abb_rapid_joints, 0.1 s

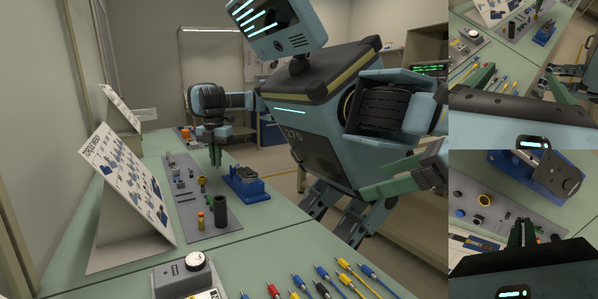R joints 122 20 -83 110 -88 96 -132, 431 -30 114, 0 1 -100, -67 74 0, 7. L joints 135 127 -89 128 140 -78 -64, 274 406 195, 34 -75 -57, -91 -41 0, 110. Torso joints 332. Base. Camera 631 651 368, -31 -91 -28, -94 34 -6
T_ROB_R: MoveAbsJ [122.4,19.8,-82.8,109.6,-87.6,96.4,-132.1], vmax, fine, tool0;
T_ROB_R: g_MoveTo 7.3;
T_ROB_L: MoveAbsJ [134.6,126.8,-88.7,127.9,140.1,-78.1,-64.2], vmax, fine, tool0;
T_ROB_L: g_MoveTo 110.0;
Set_torso [331.8];
Set_base [0.0,0.0,0.0];

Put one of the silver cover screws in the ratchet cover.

T_ROB_R: MoveAbsJ [122.6,21.1,-81.9,115.6,-86.0,97.0,-127.3], vmax, fine, tool0;
T_ROB_R: g_MoveTo 0.0;
